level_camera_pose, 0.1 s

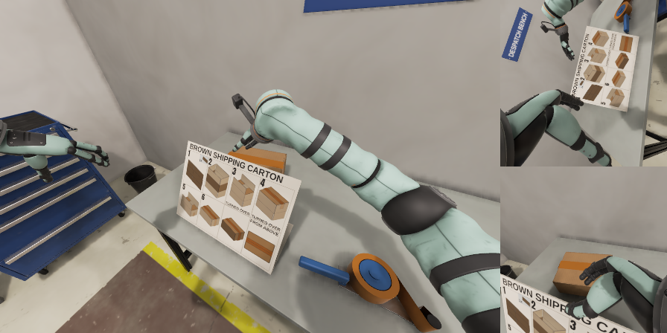R -33 267 429, -68 71 19, 50 27 82, 44, tips 13 11 105, 18 68 105, 3 68 105. L -387 226 282, -19 94 28, -84 0 -55, 81, tips 13 11 103, 18 -89 104, 4 -89 106. Base. Head 12 31. Camera 567, -2 63 78, 100 3 0
R492567357432571519550527582044t500500500i500500500m500500500 L403556320481594528416500445081t500500500i500500500m500500500 B500500500 E500500

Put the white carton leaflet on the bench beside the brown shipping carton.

R496559359432571519550527582045 L403556320481594529416500445081t500501500
